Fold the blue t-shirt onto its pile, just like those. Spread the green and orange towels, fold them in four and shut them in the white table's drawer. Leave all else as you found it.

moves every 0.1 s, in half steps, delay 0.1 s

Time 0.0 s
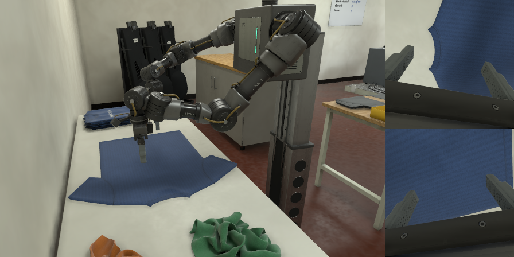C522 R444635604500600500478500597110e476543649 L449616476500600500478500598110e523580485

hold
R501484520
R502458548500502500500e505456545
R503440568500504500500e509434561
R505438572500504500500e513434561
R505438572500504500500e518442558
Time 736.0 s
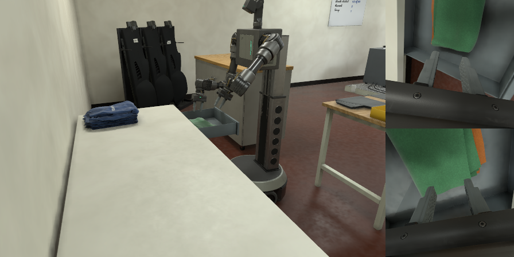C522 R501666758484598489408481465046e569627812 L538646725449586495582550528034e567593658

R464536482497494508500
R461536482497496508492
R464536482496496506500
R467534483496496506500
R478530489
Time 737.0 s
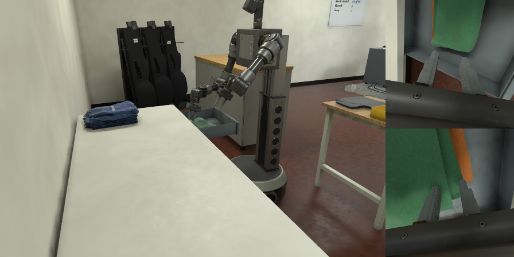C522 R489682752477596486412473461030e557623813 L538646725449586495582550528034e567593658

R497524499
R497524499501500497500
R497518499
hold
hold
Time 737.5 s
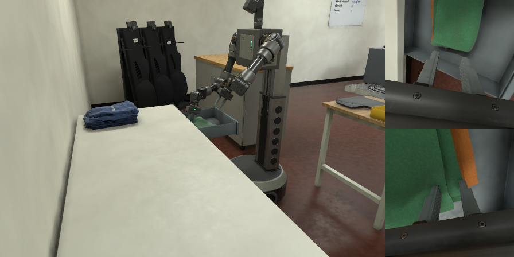C522 R488686752479597486412475460029e555622812 L539646725449586495582550528034e568593658

R500506500
R501502502
R506502504501500497500
R509506504503502492500
R512508505503504489500
R514506506505504488500
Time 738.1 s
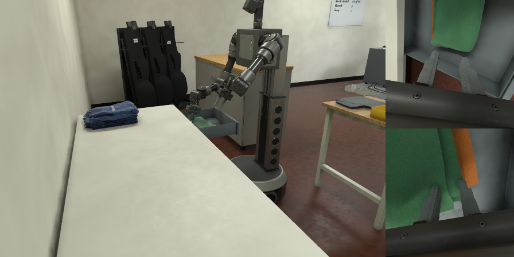C522 R489686752481597487411477461029e555622811 L538646725449586495582550528034e568593658

R515506508505504488500
R514508506505502488500
R514508506505502488500
R514506506505504488500
R513508507505504488500
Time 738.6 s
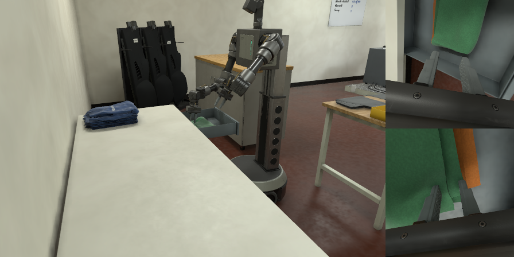C522 R492686753490599491408488463029e555621808 L538646725449586495582550528034e567593658

R512508505504504487500
R514508506506504486500
R514508506506502486500
R514506506505502488500
R514506506504504487500
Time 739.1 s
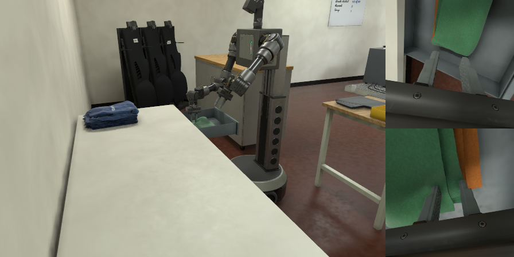C522 R494687754501600496406500466029e554620804 L538646725449586495582550528034e567593658

R514508506504504487500
R514508506505502488500
R511506503503502492500
hold
hold
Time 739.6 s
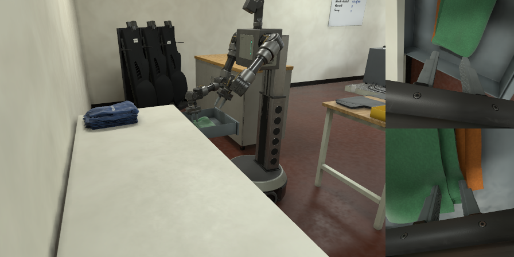C522 R497687755511599499406510469029e552618801 L538646725449586495582550528034e567593658

R501506502
R501506502502500499492
R498506501
R498504501
R497504499
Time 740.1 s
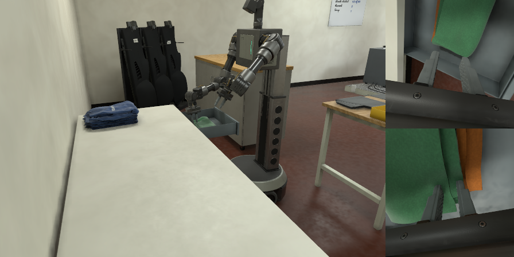C522 R497687755512599500406511469022e551617800 L538646725449586495582550528034e568593658

R497504499500500500495
R496504500
R496504500501500497500
R496504500
R495502498500500500492
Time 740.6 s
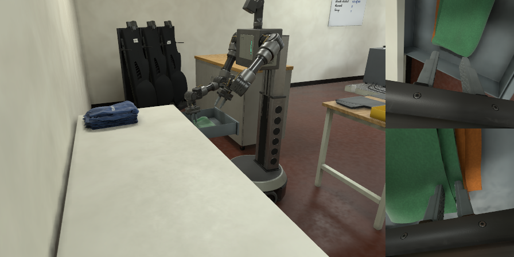C522 R496687755513599500406512469018e550617800 L538646725449586495582550528034e568593658

hold
R496504500
hold
hold
hold
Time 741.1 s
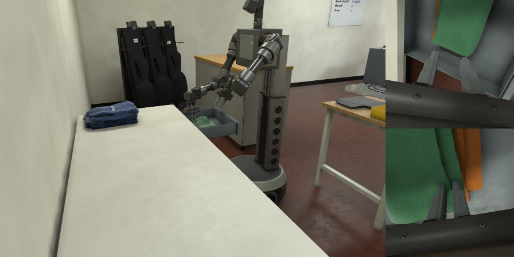C522 R495687755513599500406512469011e549616799 L538646725449586495582550528034e567593658

R500504500500500500505
Re489496505
Re479494508
R501504502500500500496e476490510
Re473488509
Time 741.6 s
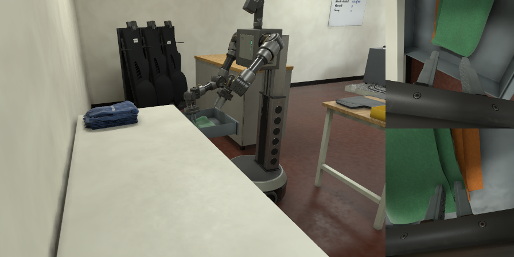C522 R495687755513599500406512469016e547615800 L538646725449586495582550528034e567593658

Re469484509
Re465482507
Re462478506
Re461476507
Re458474506
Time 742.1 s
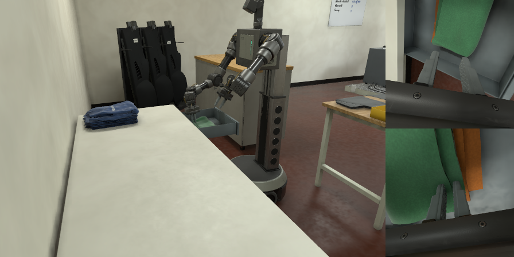C522 R495687755512599500406512469012e539611802 L538646725449586495582550528034e568593658

Re459470503
R501504502499500498504e461468502
Re463468499
Re466468495 L500500500
R501502502500500500496e467468492
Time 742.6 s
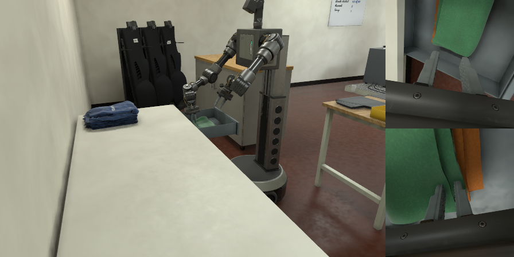C522 R495687755513599500406512469016e529603802 L538646725449586495582550528034e568593658

R501502502e471470492
Re478474491
Re480474488
Re482474487
Re483476489
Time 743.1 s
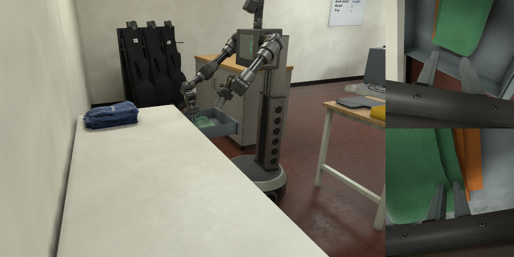C522 R495687755513599500406512469012e522596800 L538645725449586495582550528034e567593658

Re485478488
hold
R498504501500500500504e490482489
R500500500e488482495
R501488502499500503500e482488518
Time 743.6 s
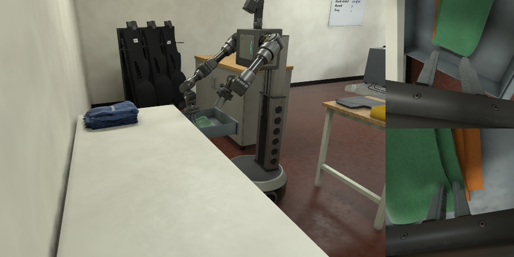C522 R495687755513599500406512469012e518590798 L538645725449586495582550528034e567593658

R504480503499500503495
R504474503498500505500
R508468503498500505500
R518458504497498511500
R524452508496498513500
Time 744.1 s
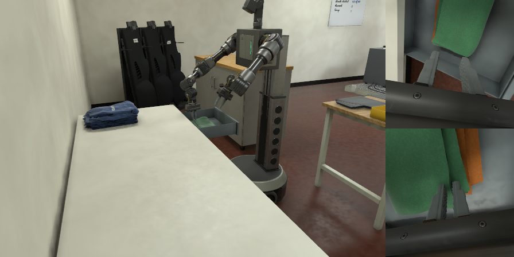C522 R496680755508600499405508469011e514588806 L538646725449586495582550528034e567593658

R528450511494498514500e480490562
R530452510494500514500e474474547
R530450510496500513505e472464537
R531450509496498513500e471456526
R530448510496498513500e471450517
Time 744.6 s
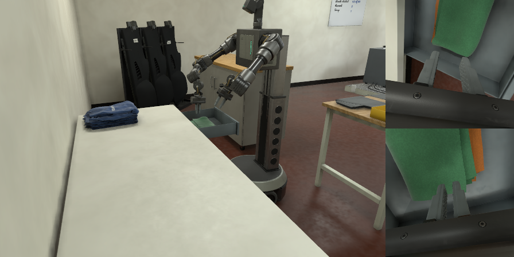C522 R503667758494600494406493468014e509585820 L538646725449586495582550528034e567593658

R524456508497498511497e477456507
R513478504e487476502
R503496501500500500500
hold
hold
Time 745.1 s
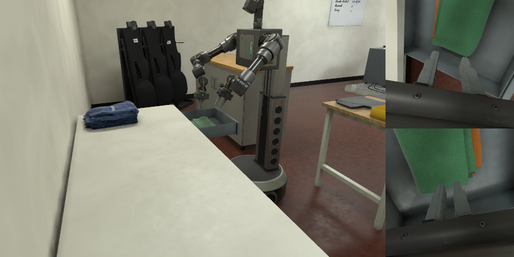C522 R507660759488599491407486467013e504577822 L538646725449586495582550528034e567593658

hold
hold
R537498506500496500500e495484489 L494496474
R572496513503494501495e487466475 L487492448501500497500
R590496514503492501500e487460462 L485488436
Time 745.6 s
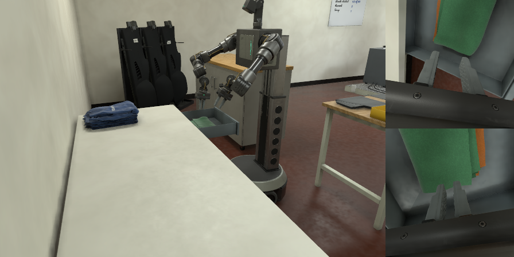C522 R512660760488599491407486466013e504576822 L537645721449586495582550528034e569593656

R592498514503492501500e491464451 L484488434501500497500e575532466
R591498516503492501500e498468443 L482488433e587544476
R589498520503492501494e504480437 L483490432e588546487
R588498523502492499500e510484432 L482490435500498500500e576542499
R588500523502492499500e517492428 L484492438e564540510
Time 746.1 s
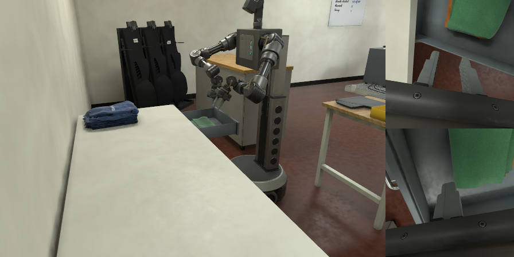C522 R533659764487599492410485460000e502567809 L534642706452587496583548528034e589602649

R579504523503492501500e525508438 L491496460499500498500e538524508
R570510523501492502500e527514439 L496498484
R564514524499492503500e532512434
R561512523499492503500e537518436
R563512522499492503500e544532442
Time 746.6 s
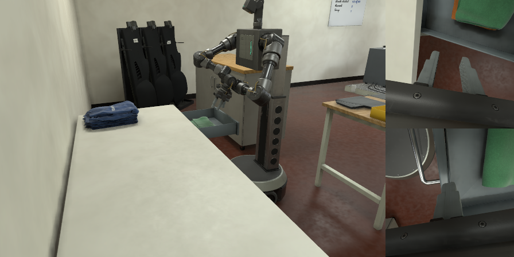C522 R555661771486599491414484453000e508568792 L532641697453588496584546529034e597608650

R560516521499492503500e548538449 L500500500
R539524514
R513534504
R501540502
R499540503
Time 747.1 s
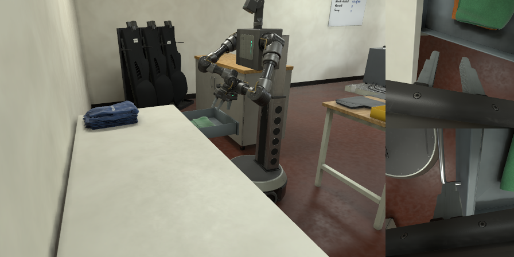C522 R565668774485598490416482449000e517577784 L532641697452588496584547529034e597608651

R498538501e498536539
R499534498e499534538
R499522498
hold
hold
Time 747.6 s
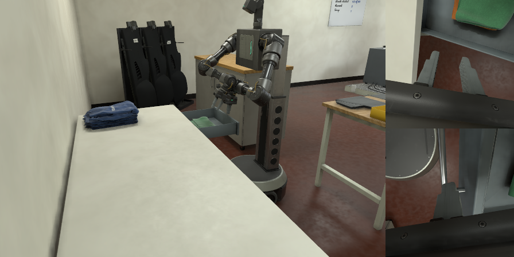C522 R564676774485598491416482449000e517585792 L532641697453588496584547529034e597608650

hold
R489500497498500501500
R478502493497500504500
R473500491
R475500490497500504500
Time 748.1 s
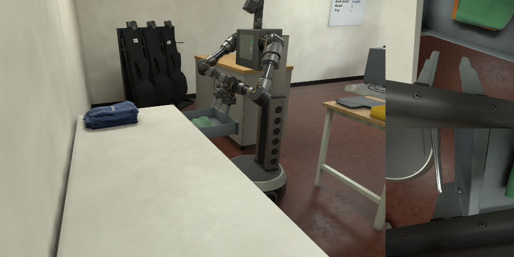C522 R562676773484598489416481449000e516584793 L532641697453588496584547529034e597608650

R475500490498500505500
R473502491496500506500e493502522
R461500486494500510500e490508534
R450500481491500513500e490506532
R443500480490500516500e491506531
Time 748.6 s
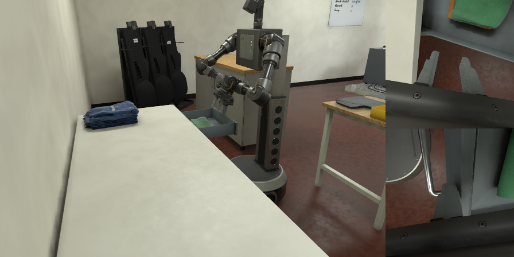C522 R554676770478597486417474450000e514584798 L532641698452588496584547529034e597608650

R442500478489500519500e491512543
R443500480489500519500e493512548
R444502482489500517500e491504547
R442502483490500516500e488494533
R439500482491500518500e485488523
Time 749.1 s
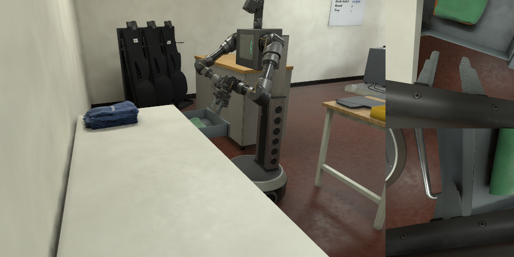C522 R540677765465591477422458453000e512586809 L532641698452588496584547529034e597608651

R439500482491502518500e485482514
R443500484491502518500e486476498
R445500485490502516500e487474493
R446502487492502515500e488480495
R445502485493504513500e492486497
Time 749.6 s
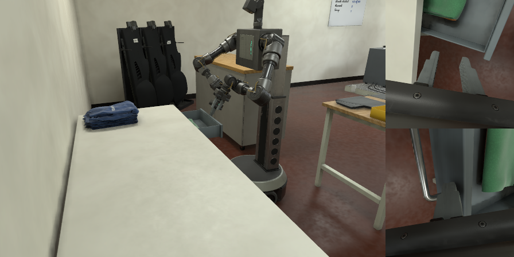C522 R526677760452583470429444458000e508581811 L532641697452588496584547529034e597608650

R446502483495504512500e495490496
R446502483493504513500e497488486
R449502483493504513500e498486479
R450502485493504513500e500492482
R449502483495504512500e502498490
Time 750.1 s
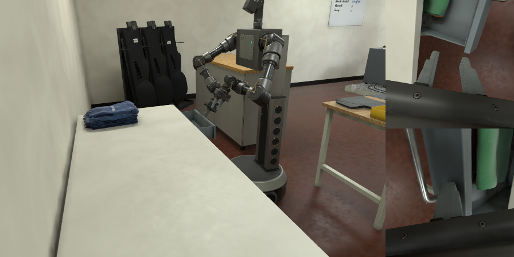C522 R513677756443575467434434464000e507578808 L532641697452588496584547529034e597608650

R447502484495504512500e503502496
R447502484493504513500e504504498
R449502483493502513500e505508497
R449504483495502512500e505510497
R453502483496504509500e505514504
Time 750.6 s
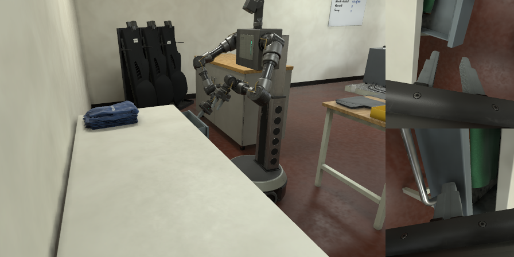C522 R500677751434566465441425469000e508578807 L532641697452588496584547529034e597608651

R460502487496504506500e504514512
R462500488496502506500e505514513
R462500488498502505500e505514513
R462500488498502505500e506516512
R462500488498502505500e506516512
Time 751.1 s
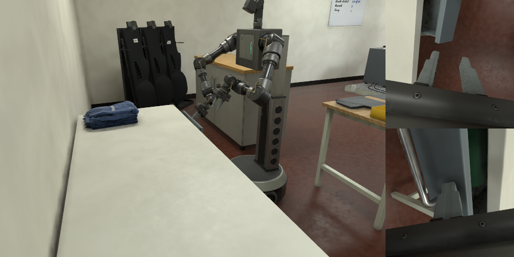C522 R490677748429561465445421473000e509581809 L532641698452588496584547529034e597608650

R464500487496502506500e508516512
R464498487496502506500e510518511
R464498487498502505500e509518509
R465498489497502504500e508516507
R478498491497502504500e506510504
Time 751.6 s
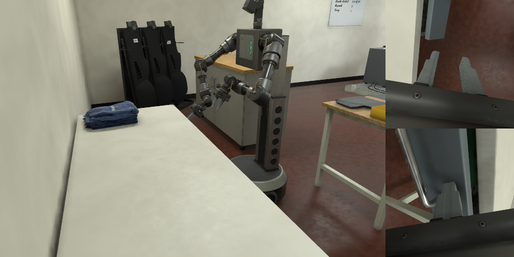C522 R481677744426557465448418475000e511586812 L532641698453588496584547529034e597608650

hold
R497498499
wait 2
R495498498
R489498497e503506505
R487500496e505510506
